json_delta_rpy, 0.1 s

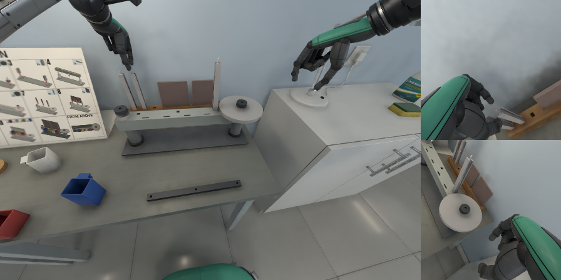R 553 -325 253, 0 0 -100, 83 55 0, 29, tips 15 16 124, 15 77 126, 6 44 74, -10 40 66, -21 39 60. L 769 186 224, 0 0 -100, -100 -6 0, 17, tips 15 -24 124, 15 -69 125, 7 -43 74, -10 -40 66, -21 -39 59. Base. Head -8 30. Camera 218 -12 409, 67 -12 -73, -13 -99 4

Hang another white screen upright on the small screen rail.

{"left": {"position": {"x": 0.2, "y": 0.1, "z": -0.8}}}
